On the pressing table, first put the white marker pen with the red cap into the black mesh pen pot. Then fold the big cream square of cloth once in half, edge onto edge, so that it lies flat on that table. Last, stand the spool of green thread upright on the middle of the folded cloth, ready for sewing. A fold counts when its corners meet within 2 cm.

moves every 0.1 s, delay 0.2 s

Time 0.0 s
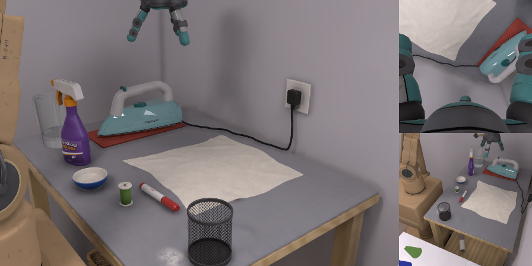C522 R477540505500600500439500579133t500420620i569540620m431540620e430486406

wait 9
R500501498500499500500
R500509489500492500500t500504500i497498500m503498500
R500519478500484500500t500507500i494497500m506497500
R501528466500477500500t500510500i492495500m508495500
R501534459500472500500t500510499i491495499m509495499
R501537456500469500500t500511499i491495499m509495499
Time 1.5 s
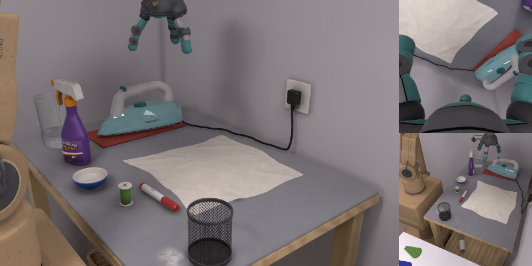C522 R477546498500600500427500568129t500425620i565537620m435537620e429485403

R501537455500469500500t500511499i491495499m509495499
R501537456499469500500t500511500i491495500m509495500
R501538456499468500500t500511500i490495500m510494500
R501540458499468500500t500511500i490494500m510494500
R501542460500469499500t500512499i490494500m510494500
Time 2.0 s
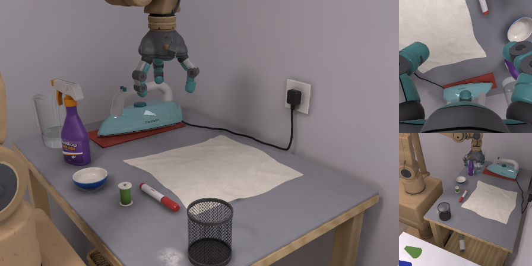C522 R478566475500600501402500519098t500441619i552530620m448530620e423482389

R501544464500469499500t500512496i490494497m510494497
R501546466499469500500t500512494i490494495m510494495
R501548469499470500500t500511492i490494492m510494492
R501547473499472500500t500505496i490494492m510494492
R500539478499482500500t500505496i495497496m505497496
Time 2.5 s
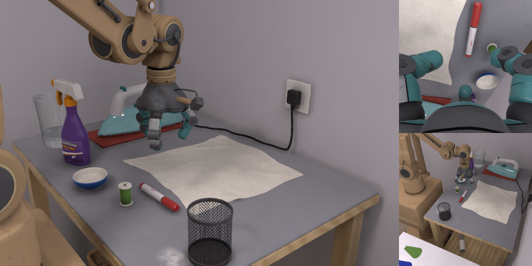C522 R479590455500600501407500462064t500459615i537522616m463522616e422481385

R500528484t500504498i496498497m504498497
R500515492t500504498i496498499m504498499
Rt500501499i499500499m501500499
R500500500t500502498i498499498m502499498
Rt500501500i500500499m500500499
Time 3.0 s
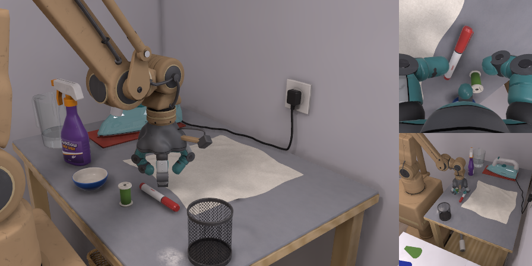C522 R479605447500600500418500443046t500466610i529517610m471517610e429483392

R500502500
R501514499t500500501
R502527498500501500500
R502530498
R501527499
R500521499
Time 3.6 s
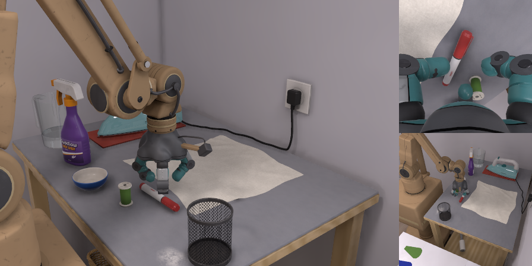C522 R479611446500600500417500444045t500467610i529517609m471517609e433484397

R500516500
R500513500
R500512500
R500507500
hold
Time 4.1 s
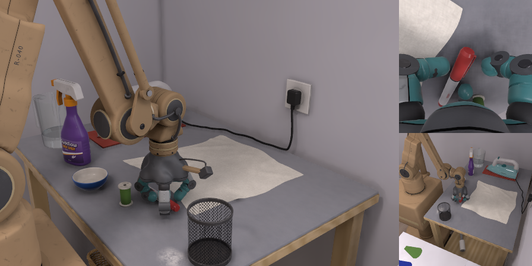C522 R480622446500600500417500444045t500467610i529517609m471517609e442489406

R499501499500500500500t500499501
hold
Rt500501501i499499501m501499501
Rt500504500i496498500m504498500
R500500500i496498500m504498500
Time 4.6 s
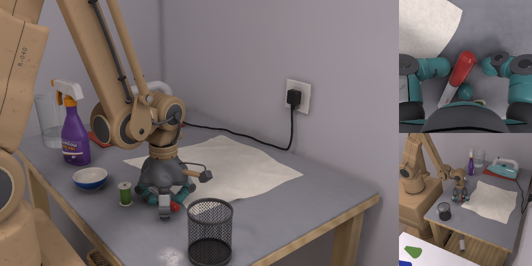C522 R480624446500600500417500444045t500468609i529517609m471517609e444490408

Rt500504501i496497500m504497500
Rt500504501i496498500m504498500
Rt500504500i496498500m504498500
Rt500505500i496497500m504497500
Rt500505500i496497500m504497500
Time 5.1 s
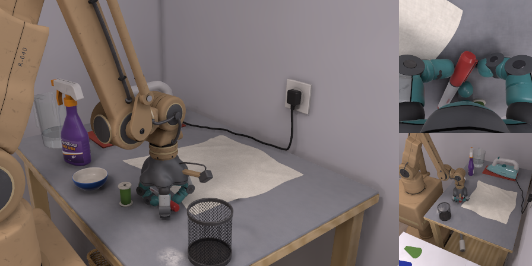C522 R480624446500600500417500444034t500474609i524514610m476514610e444490408

Rt500499501i499499500m505497500
Rt500498500i500500499m506497501
Rm507496502
Rm507496501
Rt500502499i498499499m502499497
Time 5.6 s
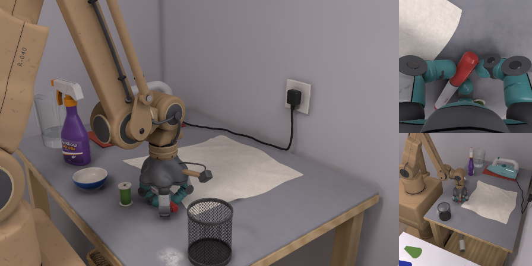C522 R479624446500600500417500444027t500475610i522513610m481511611e444490408

R501498500t500505497i495497497m503498494
R501494500t500507496i493496496m504497493
R500490499t500505497i496498497m503498496
R499488499i498498499m502498498
R500485500i499499499m502498498
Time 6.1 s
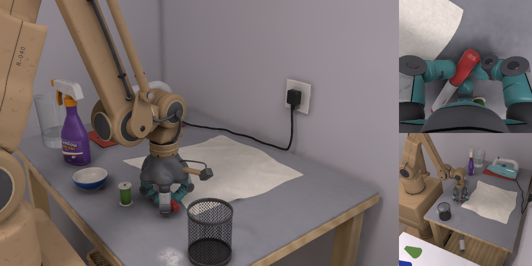C522 R480622446500600500417500444022t500475609i519511608m484509609e443489407

R500480500i499499499m502498498
R500475500
R500474500
R499482500t500505496i498498498m503497497
Rt500506496i497497498m503497497
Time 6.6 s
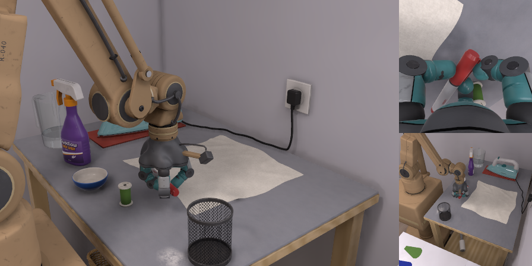C522 R480612446500600500417500444022t500475609i519511608m484509609e435485399

Ri497497498m503496497
Ri497497498m503496497
R501497499i498497498m503496497
R503486494i498497498m503496497
R505472488499501499500i498497498m503496497
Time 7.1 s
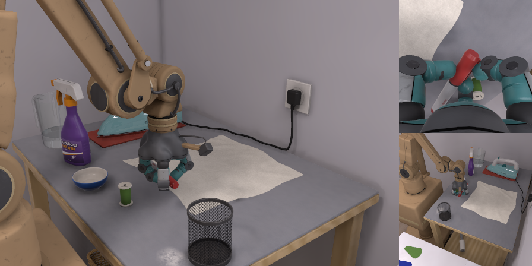C522 R479609446500600500417500444021t500476609i518511608m484509609e432484395

R507458481492502495500i498497498m503496497
R510449477484502491500i498497498m502496497
R512447475478503489500i498497498m502496497
R513449471476505488500i498496498m502496497
R517457464475506487500t500506496i498496498m502496497
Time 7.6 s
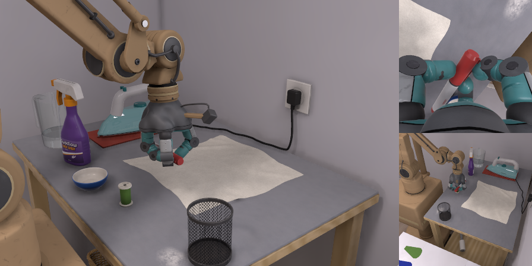C522 R483590438508599485416499446021t500476609i518511608m485509609e420481382

R521467456475506487500i498496498m502496497
R524482450475507488500i498496498m502496498
R525494445475508488500i498496498m502496498
R526502444474509488500i499496498m501495498
R525504446475509488500i499496497m502495497
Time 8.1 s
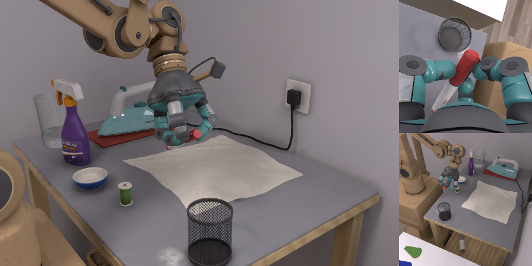C522 R494573416523580444409497458021t500476609i518511608m484509609e416481378

R521504456479507490500i499496497m501495497
R515503468485505493500i499496498m501495497
R507502483491503496500t500506495i499496498m501495497
R502500494i499496499m501495498
Ri499496499m501495498
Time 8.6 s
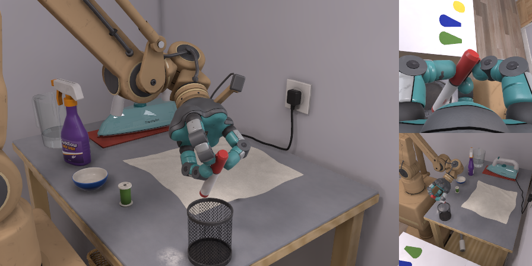C522 R505575393525552418405500470021t500476609i518511607m485509609e428482388

Ri499496498m501495498
R501502500i499496498m501495498
R501511500i499496497m501495497
R501520501i499496498m501495497
R501522502i499496498m501495497
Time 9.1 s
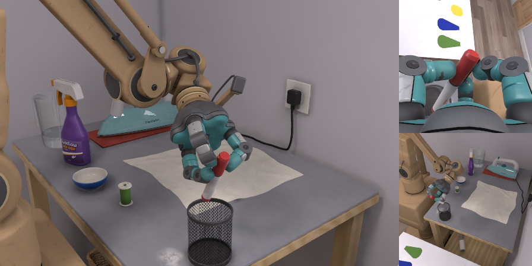C522 R505575393526550417404500470022t500476608i519511608m484509609e429483389

R500520502i499496498m501495497
R499519501i499496498m501495498
R499518502i499496498m501495498
R500517502i499495498m501495498
R500516502i499495498m501495497
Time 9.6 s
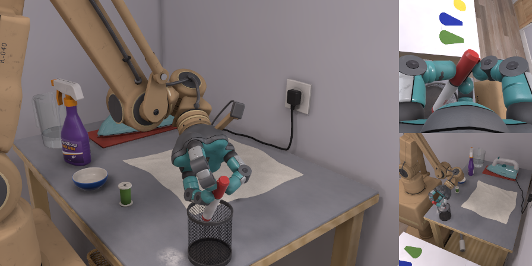C522 R505586393526550417404500470022t500476608i519511608m484509609e439486396

R499510501i499495498m501495497
Ri499495498m501495497
Ri499495498m501495498
R500500500i499495498m501495498
Rt500505497i499497499m501497499
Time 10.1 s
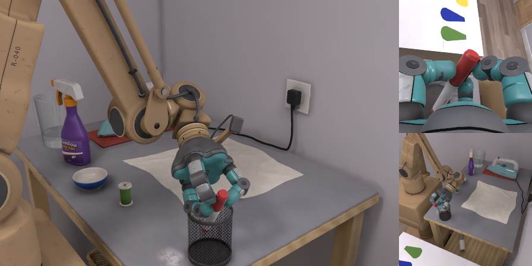C522 R505592394526550417404500470021t500476608i519511608m484509609e444488401

Rt500502499i500499499m500499499
Rt500499500i501500500m500500499
Rm499500499
Rt500499499i501501500m499501499
Rm498501499
